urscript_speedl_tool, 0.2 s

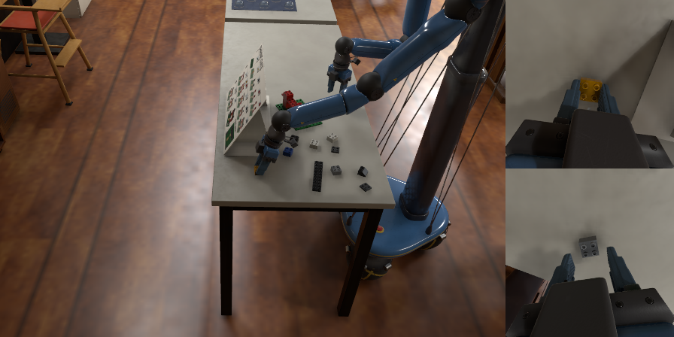R 407 1144 1761, 0 100 0, -66 0 75, 52. L 68 1182 1296, -31 95 -3, -11 0 99, 30. Base. Camera 1203, 2 67 74, 100 -4 0

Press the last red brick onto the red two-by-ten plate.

speedl(in_tool([0.000, 0.000, 0.000, 0.00, 0.00, 0.00]), a=5) # right
rq_move(113) # right
speedl(in_tool([0.003, -0.003, -0.022, 0.00, 0.00, 0.00]), a=5) # left
rq_move(255) # left
set_base([0.000, 0.000, 0.00])
